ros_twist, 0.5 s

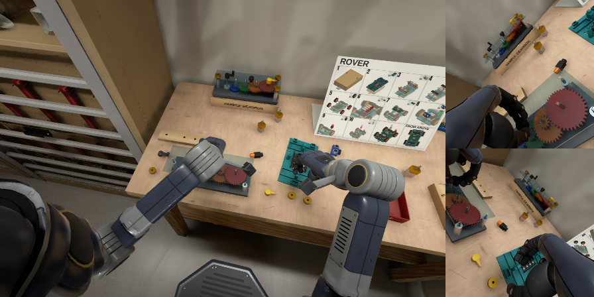R 423 -153 135, 0 0 -100, 91 42 0, 38, tips 15 21 124, 24 73 125, 6 74 125, -10 40 66, -21 39 59. L 437 113 107, 2 13 -99, -100 0 -2, 13, tips 15 -32 124, 24 -60 125, 6 -61 126, -10 -43 56, -22 -42 51. Base. Head 12 55. Camera 103 15 685, 56 12 -82, 21 -98 0

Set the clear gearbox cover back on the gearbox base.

right_twist: {linear: {x: 0.000, y: 0.000, z: 0.000}, angular: {x: 0.00, y: 0.00, z: 0.00}}
right_gripper: {position: 0.038}
right_thumb: {thumb_x: 0.000, thumb_y: 0.000, thumb_z: 0.000}
right_index: {index_x: 0.000, index_y: 0.000, index_z: 0.000}
right_middle: {middle_x: 0.000, middle_y: 0.000, middle_z: 0.000}
right_ring: {ring_x: 0.000, ring_y: 0.000, ring_z: 0.000}
right_little: {little_x: 0.000, little_y: 0.000, little_z: 0.000}
left_twist: {linear: {x: -0.001, y: 0.002, z: -0.010}, angular: {x: 0.00, y: 0.00, z: 0.02}}
left_gripper: {position: 0.000}
left_thumb: {thumb_x: 0.000, thumb_y: 0.000, thumb_z: 0.000}
left_index: {index_x: 0.000, index_y: 0.000, index_z: 0.000}
left_middle: {middle_x: 0.000, middle_y: 0.000, middle_z: 0.000}
left_ring: {ring_x: 0.000, ring_y: 0.000, ring_z: 0.000}
left_little: {little_x: 0.000, little_y: 0.000, little_z: 0.000}
cmd_vel: {linear: {x: 0.000, y: 0.000}, angular: {z: 0.000}}
head: {pan: 0.00, tilt: 0.00}
